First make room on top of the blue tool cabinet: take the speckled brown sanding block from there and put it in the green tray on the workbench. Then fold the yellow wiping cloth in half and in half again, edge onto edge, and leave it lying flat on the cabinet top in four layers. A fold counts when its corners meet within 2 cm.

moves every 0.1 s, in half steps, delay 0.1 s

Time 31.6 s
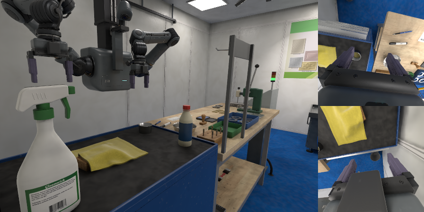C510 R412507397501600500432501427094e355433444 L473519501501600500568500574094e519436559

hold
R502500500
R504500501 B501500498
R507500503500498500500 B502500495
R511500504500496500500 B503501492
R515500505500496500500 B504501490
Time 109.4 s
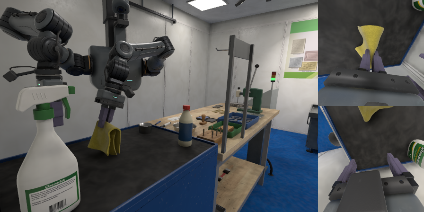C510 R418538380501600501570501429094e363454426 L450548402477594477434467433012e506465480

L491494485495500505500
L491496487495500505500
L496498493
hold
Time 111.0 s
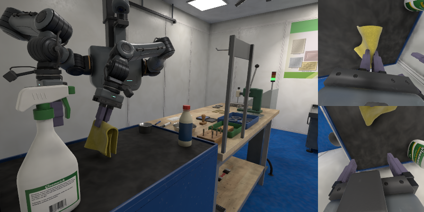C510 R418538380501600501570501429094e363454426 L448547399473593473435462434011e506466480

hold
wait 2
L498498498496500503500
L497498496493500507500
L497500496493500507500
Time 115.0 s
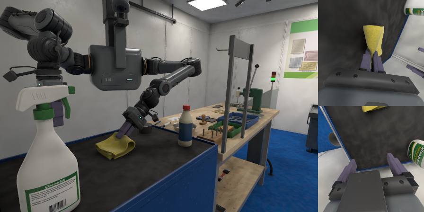C510 R418538380501600501570501429094e363453426 L463564413448567447453425452010e548488500

L513512512
L511510512
L508508511
hold
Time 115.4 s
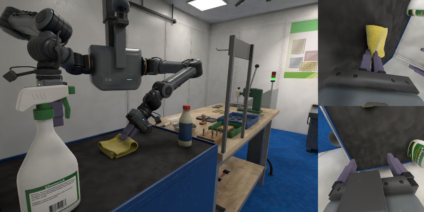C510 R418538380501600501570501429094e363453426 L465566416448567447453425452010e550490502

hold
hold
L500500500500500500519
hold
hold
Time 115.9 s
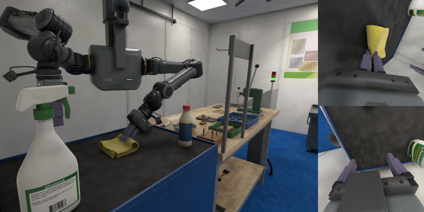C510 R418538380501600501570501429094e363453426 L466567417448567447453426452010e551490503

hold
hold
hold
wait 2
L507498505500500500504
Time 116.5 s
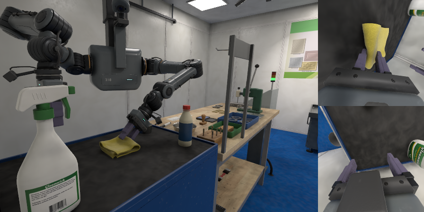C510 R418538380501600501570501429094e363453426 L466567417448567447453425452029e551490503

L513498512502500498503
L516496517504500497500
L516494519504500497505
L520492518505500495500
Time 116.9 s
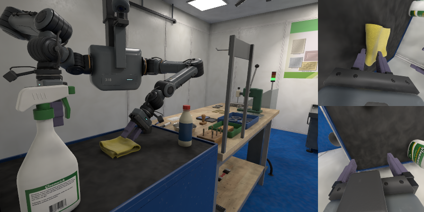C510 R418538380501600501570501429094e363453426 L468566420449568448453427451033e552489505

L520490520507500493503
L518488519507500493500
L516488517507500493505
L511486514509500492500
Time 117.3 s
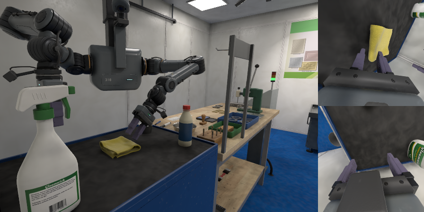C510 R418538380501600501570501429094e363453426 L473564424452573451449431448037e554485507

L508484511509500492500
L504484507509500492500
L503486505509500492500
L502486502507500495500
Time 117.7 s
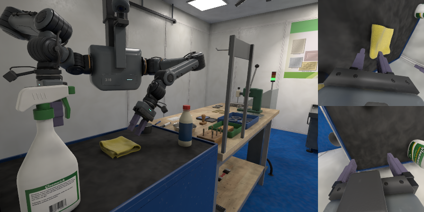C510 R418538380501600501570501429094e363453426 L474561426457578455445438444037e554480507

L502486500507500495500
L502486502505500495500
L500486502503502495500
L500492502504500497500
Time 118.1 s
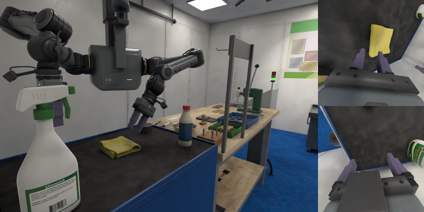C510 R418538380501600501570501429094e363453426 L475558426460582459443443441037e552475505

hold
hold
hold
L503502495503502495494e488486490
L504502491507502493500
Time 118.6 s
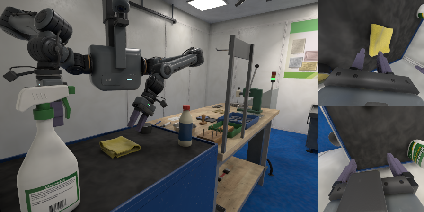C510 R418538380501600501570501429094e363453426 L475557426461583460443444441037e551474505

L503502485511500492500
L505504483510500490500
L506506480512500487500
L504506479512500487494
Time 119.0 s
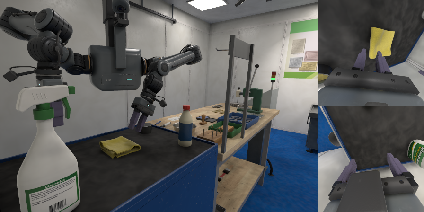C510 R418538380501600501570501429094e363453426 L476557423466587466439452438031e546471500

L504506477512500487500
L505508475512500487494
L505510473512500489500
L504510471512500489494
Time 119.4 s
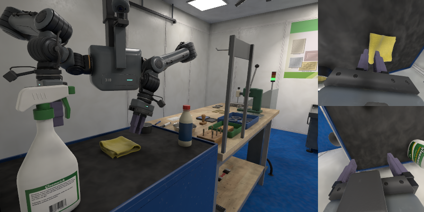C510 R418538380501600501570501429094e363453426 L477559419474593474435464434019e536469493

L504512471510500488500
L504516471510500490495
L503518475509500492500
L502518479507500493500
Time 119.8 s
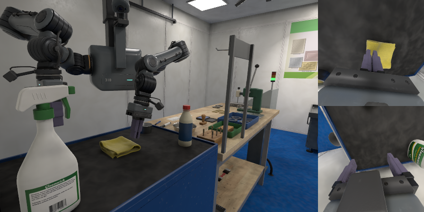C510 R418538380501600501570501429094e363453426 L478562412481597482432475431006e525469486

L499518486
L499516494
L500514498500500498500
L499512496500500498503
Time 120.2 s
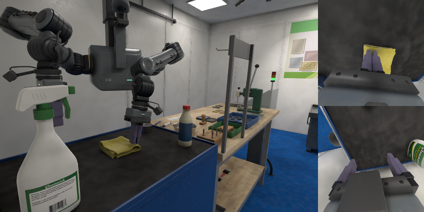C510 R418538380501600501570501429094e363453426 L478566409485598486431479431006e519472482

L495510497500500500503
L493506497500500500497
L493502497
L491502498
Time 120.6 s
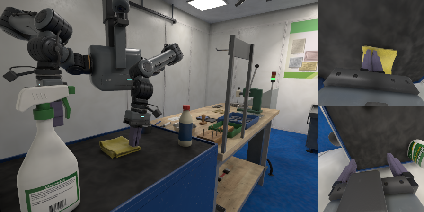C510 R418538380501600501570501429094e363453426 L477568408485598486431479431006e517473482

L491502498500500500506
L493500497
L493500497
hold
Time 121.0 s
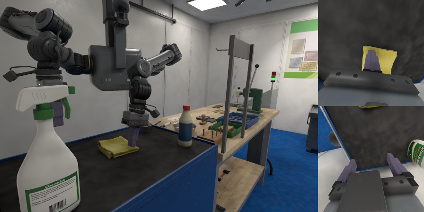C510 R418538380501600501570501429094e363453426 L475568408485598486431480431000e516473481

hold
L500500500
hold
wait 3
L498490500498500502500
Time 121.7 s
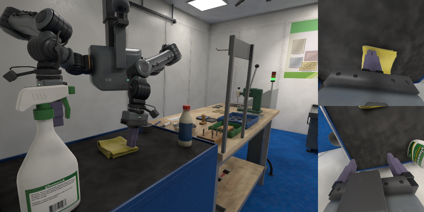C510 R418538380501600501570501429094e363453426 L475568407485598486431479431002e515474481

L498482498498498502500
L499482496498498502500
L499488494496500503500
L500494488495500505500
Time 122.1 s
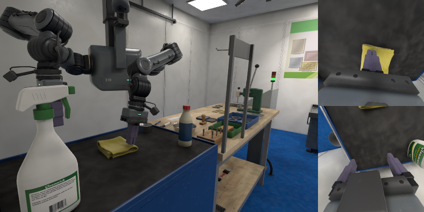C510 R418538380501600501570501429094e363453426 L474565407484597484432477430002e516472481

L500496478495500505500
L498496468493500507500
L495498462493500507500
L495500462493500505500
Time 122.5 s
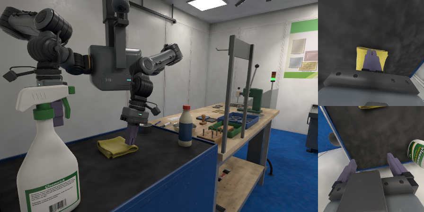C510 R418538380501600501570501429094e363453426 L474564401479596480433471431002e517473481

L491500463495500505500
L489504467495500505500
L488508470
L489512476496500503500
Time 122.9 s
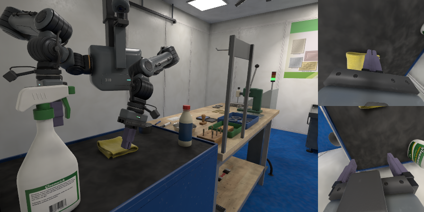C510 R418538380501600501570501429094e363453426 L472565394476594476434466433002e512477479

L487516478496500503500
L491518485
L494516491
L497518496
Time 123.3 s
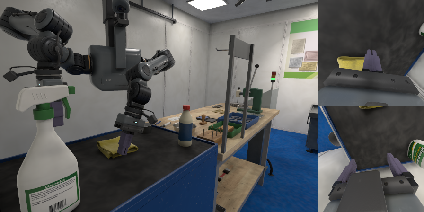C510 R418538380501600501570501429094e363453426 L470568390474593475435464433002e507481478

L498518500
L500510500
hold
hold
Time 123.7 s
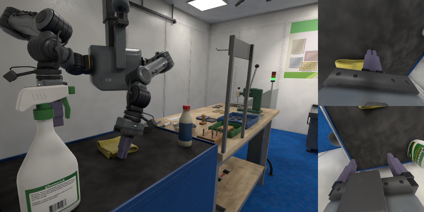C510 R418538380501600501570501429094e363453426 L469571389474593475435464433002e505483477

hold
L496500501
L494500501498498500500
L492500502
L494498501
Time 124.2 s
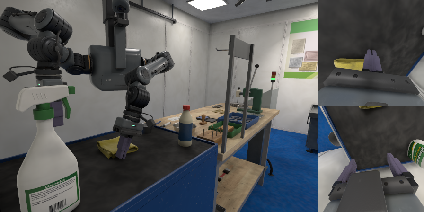C510 R418538380501600501570501429094e363453426 L469571390475593474435464433002e506483477

L490498502
L490500502
L492500500
L493500497
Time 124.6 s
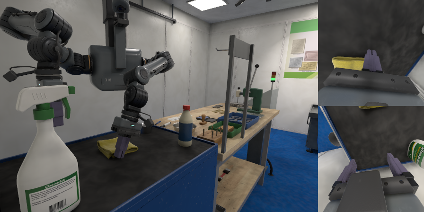C510 R418538380501600501570501429094e363453426 L467571390475593474435463433002e506483477

L494500499
L494500499
L494500501
L494500501
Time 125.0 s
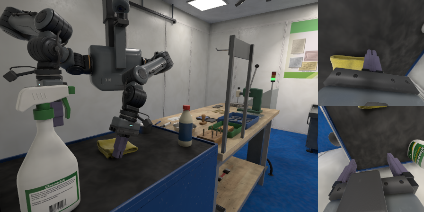C510 R418538380501600501570501429094e363453426 L465570390475593474435463433002e504483477

hold
hold
hold
R509508506 L507498496
R517516513500500500495 L515496495502502500507
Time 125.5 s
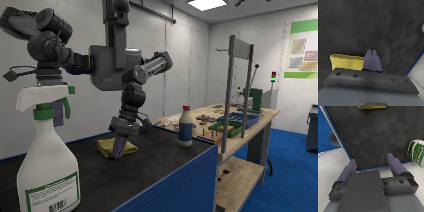C510 R418538380501600501570501429094e363453426 L465570390475593474435463433002e504483477

R522520516 L516486499
R524520516500500500494 L513476506500500500516
R528522517502504502496 L514468511498500502500
R530522518505512505495 L517464515498500502507e544464514
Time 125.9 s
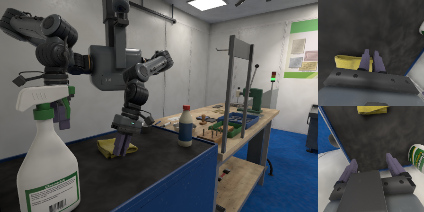C510 R423542383500600501570501429088e365455425 L468567390474593475435464433018e506482477

R533522520507520507500 L518468517498500502500
R535522524512524508497e553508491 L516476519498500502507
R536524526514528509500e564500493 L518480521
R537524523514530509500 L523480524498500502507
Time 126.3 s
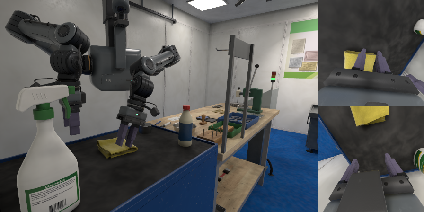C510 R430546387496600508560508420080e374458423 L471561393473592473436462434032e515475481

R537524521514528507500e558514497 L523480526
R535526522512524508500 L522482528498500502506
R533526520507516505500e541514500 L522482528
R531526520502508502503 L524482530498502500505
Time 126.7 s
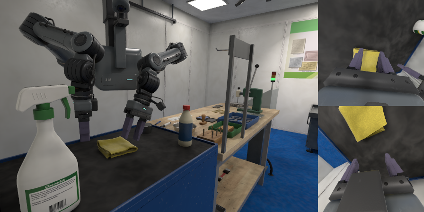C510 R438552392492598519541520411080e387460422 L476557399472592472436460434045e524471485

R526528517 L524488530
R526528517 L525492532500500502504
R523528514500500500500 L525494532
R521530514500500500503 L524494530498500502500
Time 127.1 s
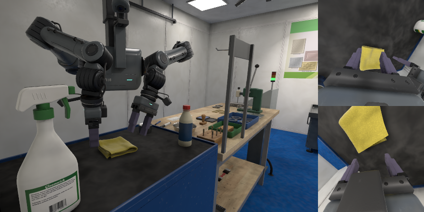C510 R444558396492598520538522410080e392463422 L482554406471591471436459435054e533468491

R519526513500500500503 L520496527
R514522511500500500503 L515498524
R509512504500500500503 L509500515
R502504502500500500495 L503500505500500500505
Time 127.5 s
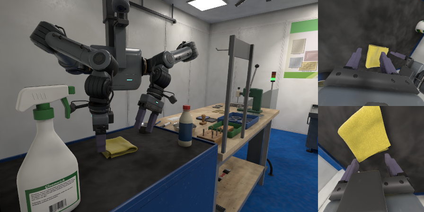C510 R448564399492598520537522410083e396467422 L486553412470591470437458435054e540468496

hold
hold
R500500500500500500505
L500500500500500500505
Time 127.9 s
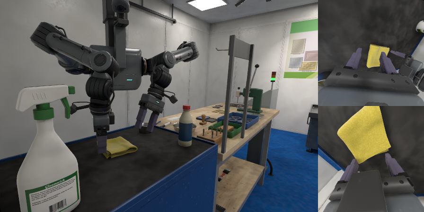C510 R448564399492598520537522410078e396468422 L487553412470591470437458435054e541467497

L500500500500500500497
hold
hold
hold
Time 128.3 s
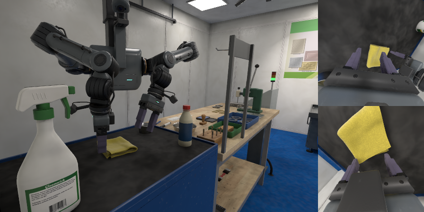C510 R448564399492598520537522410078e396468422 L487553412470591470437458435056e541467497

R502504502
R505508503502500500500
R505510505
R503510504
R502512502
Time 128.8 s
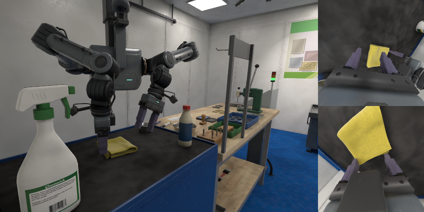C510 R449566400492597521537523410078e397469422 L487553412470591470437458435056e541467497

R502512500
R500508500
R500506500
R498506500
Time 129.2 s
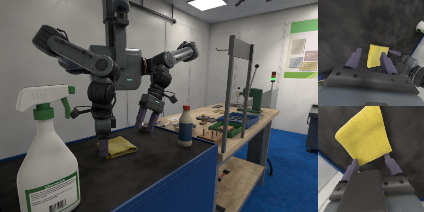C510 R449568400492597521537523410078e397470422 L487553412470591470437458435056e541467497

R498506500
R500504498
R500504498
R500506500
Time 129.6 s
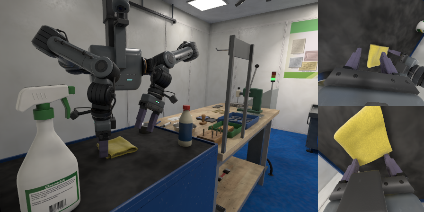C510 R449569400492597521538522410078e397471421 L487553412470591470437458435056e541467497

R500500500
hold
hold
hold
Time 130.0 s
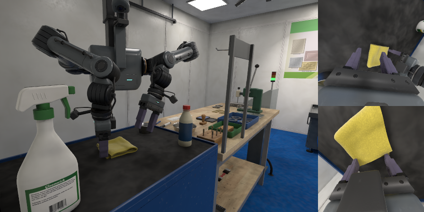C510 R449569400492597521538522410078e397471421 L487553412470591470437458435056e541467497

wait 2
R496502503500496500504
R495502503500494500507
R495502503498492500500
R496502503498492500500
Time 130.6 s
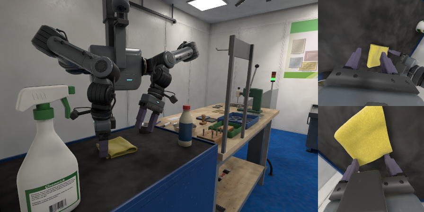C510 R449569400492598521540522411082e397470421 L487553412470591470437458435056e541467497

hold
hold
hold
R498502502497500496500
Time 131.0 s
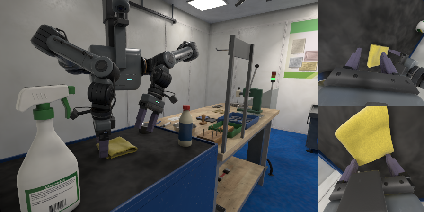C510 R448569400491598519543521412085e396470421 L487553412470591470437458435056e541467497

R498500502493502495500
R498498498493506495500
R498498498495508497500
R498498498498508500500
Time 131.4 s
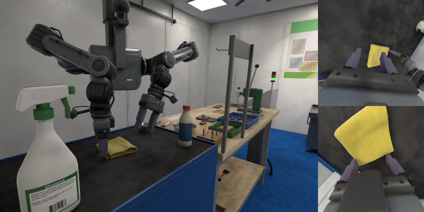C510 R448569400495599515541516410085e392469421 L487553412470591470437458435056e541467497

R498500498502508502500
hold
hold
hold
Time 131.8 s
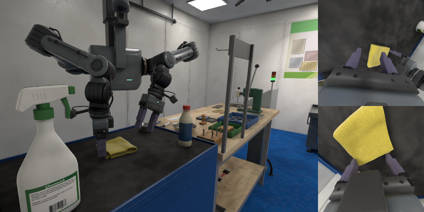C510 R448569400495599516537517409085e391470421 L487553412470591470437458435056e541467497

hold
R502502502500498502500
R502502502502496502500
R500502502504498501500
R498502500505500503500
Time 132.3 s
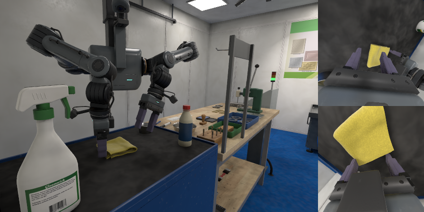C510 R448569400494598517538518409085e393470421 L487553412470591470437458435056e541467497

hold
R500502500504500501500
R500502500504500501500
R500502500504500501500
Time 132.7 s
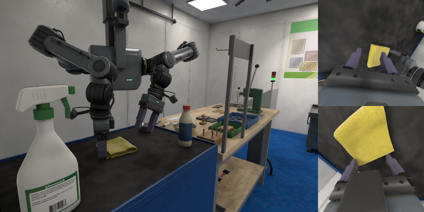C510 R448569400493598520538521410085e395470421 L487553412470591470437458435056e541467497

R500502500504500501500
R500502500502500502500
hold
R500500500500500500500
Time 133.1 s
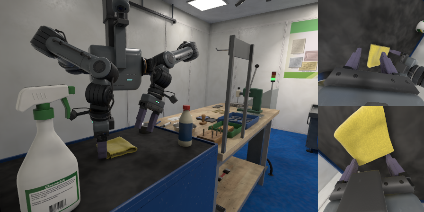C510 R448569400492597522538523410085e396471421 L487553412470591470437458435056e541467497

hold
hold
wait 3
R496502503498496500504
R495504503496492501508
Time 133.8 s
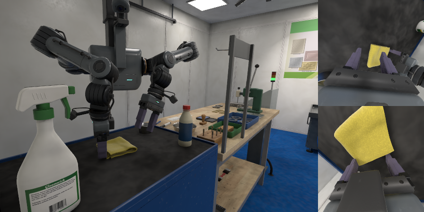C510 R448569400492597522538523410085e396471421 L487553412470591470437458435056e541467497

R495504503498492500500
R495502503498492500500
hold
R498502500500498500500
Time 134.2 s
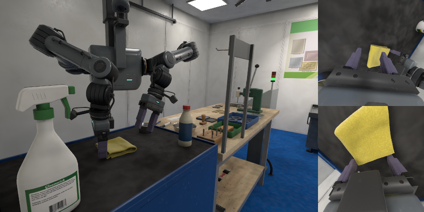C510 R447569401491598519543521412093e395470421 L487553412470591470437458435056e541467497

hold
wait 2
R498498500
R498494500
R498490498
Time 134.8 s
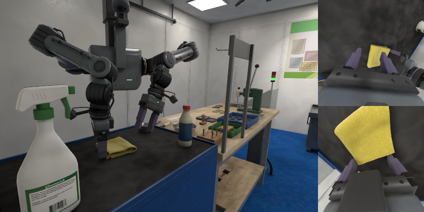C510 R447569401491598519544521412093e395470421 L487553412470591470437458435056e541467497

R497482496
R493466493
R488452490
R479444486500498498500
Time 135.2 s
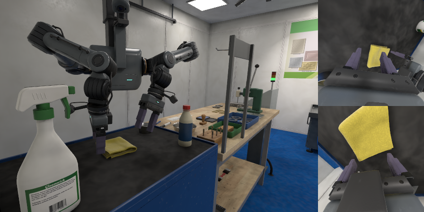C510 R445563400491598519544521413093e393467421 L487553412470591470437458435056e541467497

R471444479498496498500
R462446473495490497500
R457448468493482493500
R449454461488476490500e441462510
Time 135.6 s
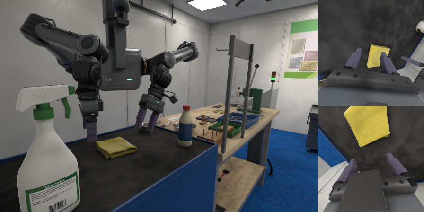C510 R438551395493598516549517415093e387460422 L487553412470591470437458435056e541467497

R445464458486472489500
R447472460486472489500
R454480464486474491500
R473490479493484495500
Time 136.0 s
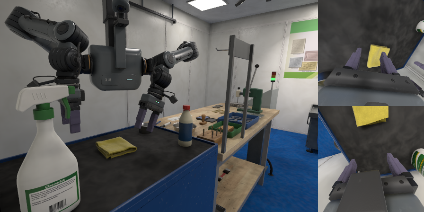C510 R427544385499600504567504426093e372454425 L487553412470591470437458435056e541467497

R493496493498494498500
R502500500
hold
L498498502500500500505
